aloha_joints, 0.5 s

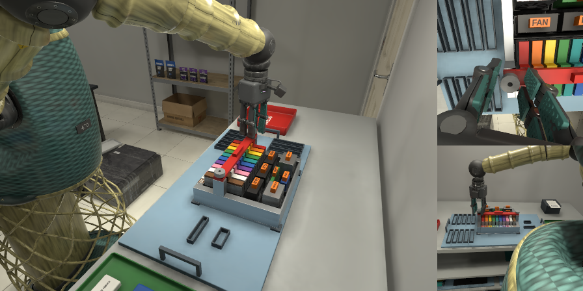R joints 123 14 62 97 -59 -70 -80, 700 101 1014, 0 -1 -100, -50 -86 0, 36. Torso joints 578. Base. Camera 784 -605 1372, -22 83 -51, 97 25 -1
[2.144, 0.244, 1.085, 1.694, -1.030, -1.229, -1.400, 0.32, 0.578, 0.000, 0.000, 0.000]

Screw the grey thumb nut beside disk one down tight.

[2.144, 0.244, 1.085, 1.693, -1.029, -1.230, -1.401, 0.00, 0.578, 0.000, 0.000, 0.000]
